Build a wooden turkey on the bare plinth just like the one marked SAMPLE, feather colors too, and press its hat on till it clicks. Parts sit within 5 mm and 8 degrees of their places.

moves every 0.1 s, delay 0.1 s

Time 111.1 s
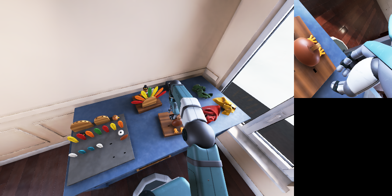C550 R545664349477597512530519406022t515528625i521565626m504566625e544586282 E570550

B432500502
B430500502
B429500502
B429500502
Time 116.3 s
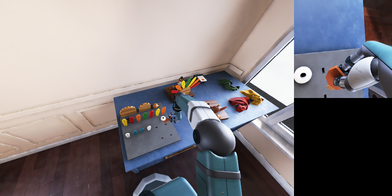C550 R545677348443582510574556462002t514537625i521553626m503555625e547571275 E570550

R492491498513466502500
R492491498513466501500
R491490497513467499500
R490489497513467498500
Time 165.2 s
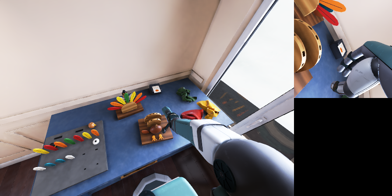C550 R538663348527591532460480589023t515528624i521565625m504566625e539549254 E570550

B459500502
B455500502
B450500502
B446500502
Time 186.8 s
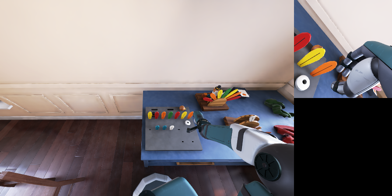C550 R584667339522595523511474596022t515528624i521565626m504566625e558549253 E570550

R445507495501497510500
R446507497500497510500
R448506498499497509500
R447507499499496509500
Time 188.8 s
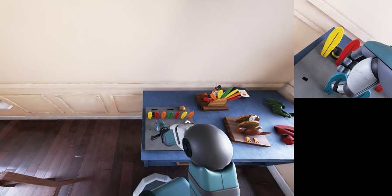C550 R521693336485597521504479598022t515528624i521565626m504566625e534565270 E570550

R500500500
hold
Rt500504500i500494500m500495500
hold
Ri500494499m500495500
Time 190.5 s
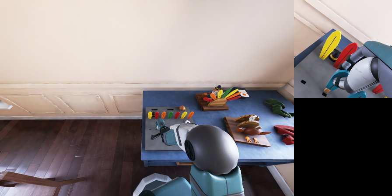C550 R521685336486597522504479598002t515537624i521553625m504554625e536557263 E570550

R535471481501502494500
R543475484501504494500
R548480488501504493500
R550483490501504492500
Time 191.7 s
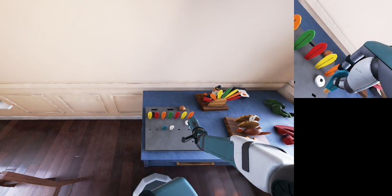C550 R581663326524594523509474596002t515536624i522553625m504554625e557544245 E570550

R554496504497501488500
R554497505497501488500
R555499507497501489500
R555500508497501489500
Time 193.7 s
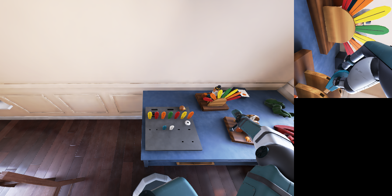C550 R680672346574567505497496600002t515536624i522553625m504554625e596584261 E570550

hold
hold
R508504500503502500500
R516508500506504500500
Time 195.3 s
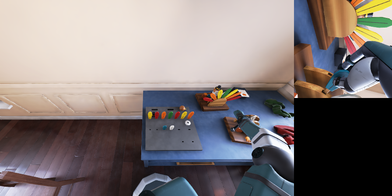C550 R686675347575566504500493600002t515537624i522553626m504554625e599591262 E570550

hold
hold
R497498500
R494496502
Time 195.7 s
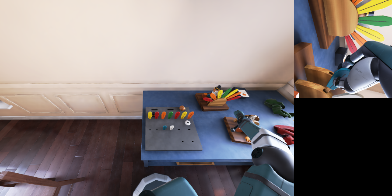C550 R687675346575566504500493600002t515537624i522553626m504554626e599591262 E570550

R495497502
hold
hold
hold
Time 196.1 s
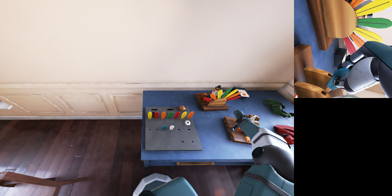C550 R685675347575566505500493600002t515537624i522553626m504554626e598590262 E570550

R500499498500501501500
R501500497500501503500
R501500497
R501500498500501501500
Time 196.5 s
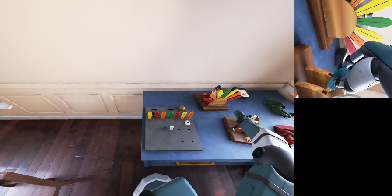C550 R685675346574568504501493600002t515537624i522553626m504554626e598590262 E570550

hold
hold
R501501500
R502502499
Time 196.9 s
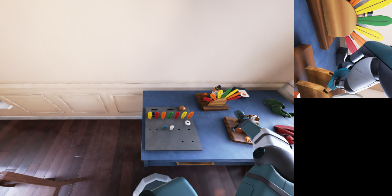C550 R686675346573568503502493600002t515537624i522553626m504554626e599590262 E570550

R502502499501501500500
R502502499
R503502499
R504502499
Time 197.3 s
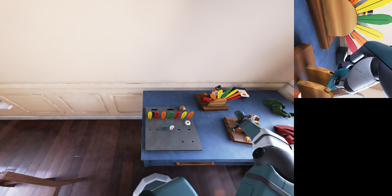C550 R686676346573568503503492600002t515537624i522553626m504554626e599591262 E570550

R504502499
R503502499
R502501499
R501500499500500500500
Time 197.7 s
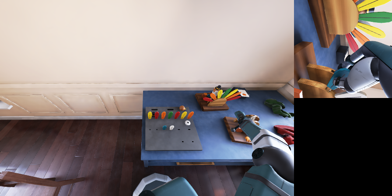C550 R688677345573568503503492600002t515537624i522553626m504554626e600592261 E570550

hold
hold
R502501500499500500500i499492497m500495497
R505503500499500501500
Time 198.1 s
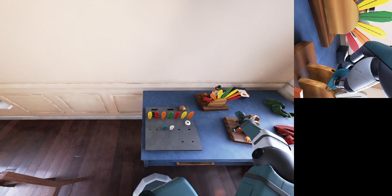C550 R688677345573568503503493600002t515537624i522553626m504554625e600593261 E570550

R506504499
R506504499500501500500
hold
R501501500
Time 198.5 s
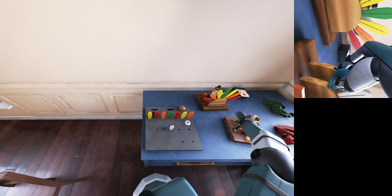C550 R691678345573568502504493600001t515537624i522553626m504553625e601595261 E570550

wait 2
Rt500507498i499494498m501497499
Rt500502499i500498499m500499499
Rt500499500i500501500m500501500
Rt500497500i500503500m499503500
Rt500495500i500505500m500505500
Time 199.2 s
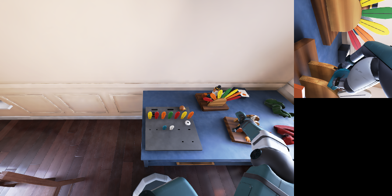C550 R690678345573568502504493600004t515535624i522554626m504554625e601595262 E570550

Rt500490500i500515500m500511500
Rt500494500i500511500
Rt500498500i499506500
Rt500501500
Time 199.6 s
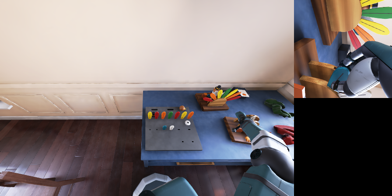C550 R691678345573568502504493600023t515527624i522566626m504564625e601595262 E570550

hold
R499499500
R491494501500499500500
R481490503500498500500
R473487504500497500500
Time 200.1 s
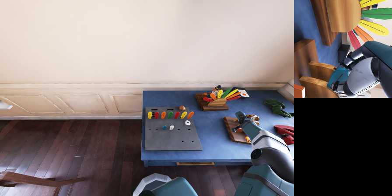C550 R688677345573568503503493600022t515528624i521565626m504565625e599591262 E570550

R467488503500497501500
R458492502501497503500
R450496500501497504500
R446499498502496504500
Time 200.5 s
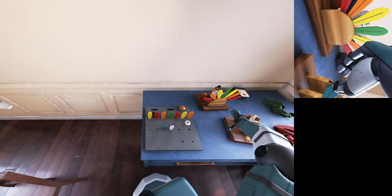C550 R672673347571570507498492600022t515528624i521565626m504565625e592579262 E570550

R446501497502497504500
R447501497501497505500
R448499498501497506500
R447498498502497506500
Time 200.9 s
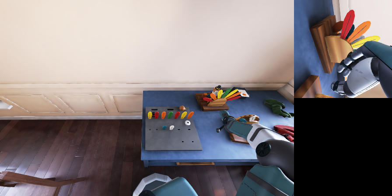C550 R648673346566574512493489599022t515528624i521565626m504565625e583569261 E570550

R446498498502497506500
R445499499501496507500
R444499499501496507500
R444499500501496507500
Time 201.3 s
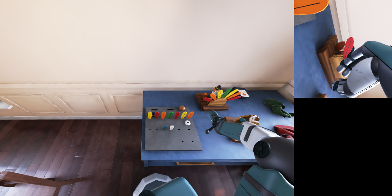C550 R625672345558579517489486598022t515528624i521565626m504565625e573561260 E570550

R444500500501496507500
R446501498501496507500
R447502497501496507500
R447502498500496507500
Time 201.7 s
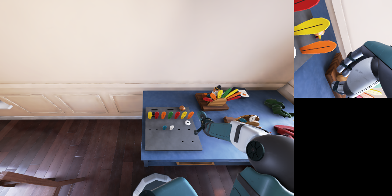C550 R601673344549584522485483597022t515528624i521565626m504565625e564557260 E570550

R446501499500495507500
R446502499500495507500
R446502499499495507500
R444501500499494507500
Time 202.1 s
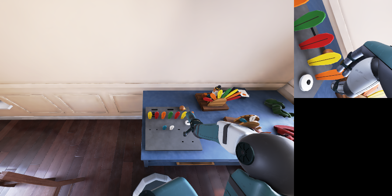C550 R579673343539588525480481596022t515528624i521565626m504565625e556554260 E570550

R443500501499494506500
R443500501499493506500
R443502501499493505500
R443502500499493505500
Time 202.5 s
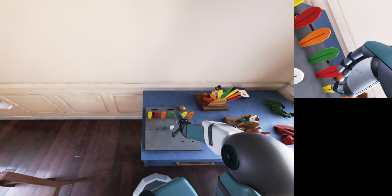C550 R555674343529592527473481594022t515528624i521565626m504565625e546553260 E570550

R443501499499492505500
R444500499499492504500
R450500498499492503500
R468501498
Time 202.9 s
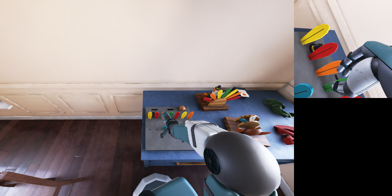C550 R531674343520594529463480591022t515528624i521565626m504565625e537553260 E570550

hold
hold
hold
R499499500500500500500
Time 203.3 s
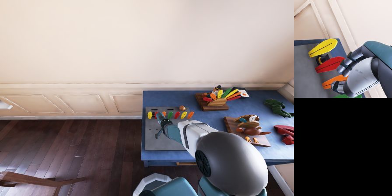C550 R526675343518594529461480590022t515528624i521565626m504565625e536553260 E570550

hold
B495500491
B487500475
R500500499 B479501457
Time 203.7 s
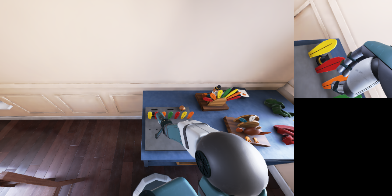C550 R526675343518594529461480590022t515528624i521565626m504565625e536553259 E570550

R501500499 B472501444
B468502437
B466502434
B468502437
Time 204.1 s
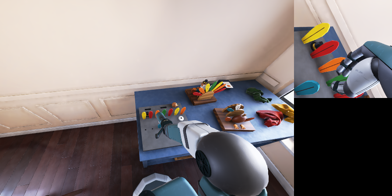C550 R526675343518594529461480590022t515528624i521565626m504565625e536553259 E570550

B472501446
B479501459
B487501475
R500500500
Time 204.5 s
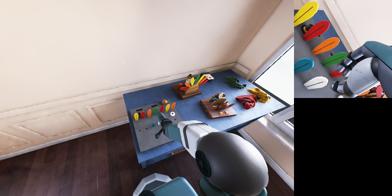C550 R526675343518594529461480590022t515528624i521565626m504565625e537553260 E570550

hold
hold
hold
R495519510500500501500
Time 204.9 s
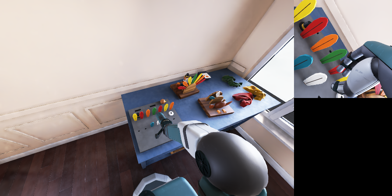C550 R526675343518594529461480590022t515528624i521565626m504565625e536553260 E570550

R492538518500500502500
R494546515
R498540506
R500524500
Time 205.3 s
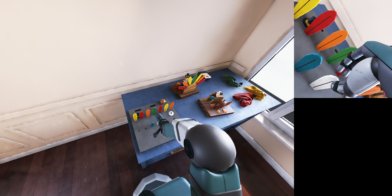C550 R524690348517594528462480590022t515528624i521565626m504565625e534567271 E570550

R501508499500500500500
hold
R500500499
Rt500505500i500494500m500496500
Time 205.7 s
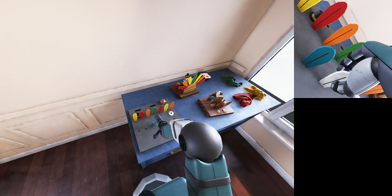C550 R524694348517594528462480590022t515528624i521565626m504565625e534568273 E570550

hold
Ri500494500m500495500
Rt500504500i500494499m500495500
Rt500504500i500494500m500495500
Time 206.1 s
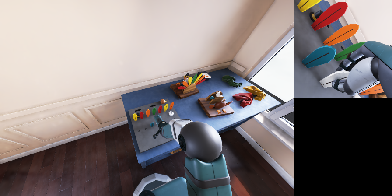C550 R524694348517594528462480590012t515533624i521559626m504561625e534568273 E570550

Ri500494500m500495500
Rt500504500i500495500m500495500
Rt500499500m500495500
R500499500t500501500i500498499m501500500
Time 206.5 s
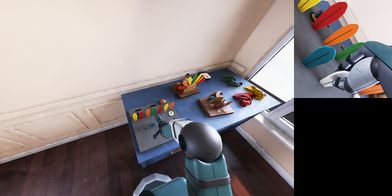C550 R524694348517594528462480590004t515536625i521554626m504555626e534568273 E570550

R500493500t500505498i500496498m501500499
R499487499t501511497i500494498m500499499
R500482499t501513496i499493497m500497498
R500479499500501501500t501511497
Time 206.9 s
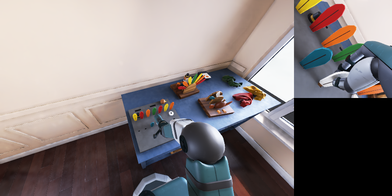C550 R524690348517594528461480590003t515536624i522553626m504555625e534565270 E570550

R498467499499502503500i499492497m500496498
R494455498498503505500m500497499
R488450495497504507500
R483452492497505509500
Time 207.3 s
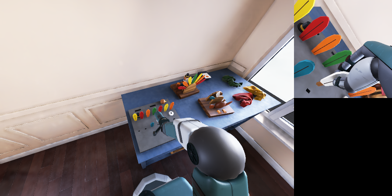C550 R522674347513596526466480592002t515536624i521552625m504555625e535553259 E570550

R477454490496505510500
R472456487495504510500
R466461486495503510500
R461467486495502510500
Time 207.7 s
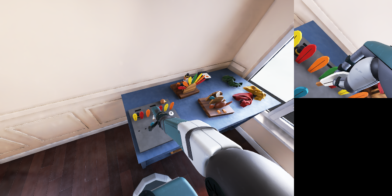C550 R511655342500598520475481595002t515536624i521552625m504555625e533543245 E570550

R457474483495501510500
R454480480495500509500
R453485479496498507500
R456488482497497505500
